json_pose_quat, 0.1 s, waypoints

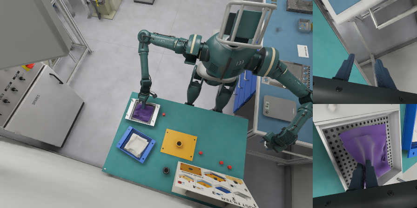R 370 -475 40, 53 0 -85, 85 0 53, 5. L 447 366 115, 0 -1 -100, 64 77 -1, 44. Base. Camera 817 -179 1251, -37 -16 -91, -28 96 -5
{"right": {"position": [0.370, -0.475, 0.040], "rotation": [0.196, 0.681, 0.678, 0.194], "gripper": 0.005}, "left": {"position": [0.447, 0.366, 0.115], "rotation": [0.001, -0.341, -0.940, 0.005], "gripper": 0.044}, "base": [0.000, 0.000, 0.000]}

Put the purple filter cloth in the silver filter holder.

{"right": {"position": [0.371, -0.475, 0.041], "rotation": [0.195, 0.681, 0.678, 0.193], "gripper": 0.004}, "left": {"position": [0.446, 0.366, 0.115]}}
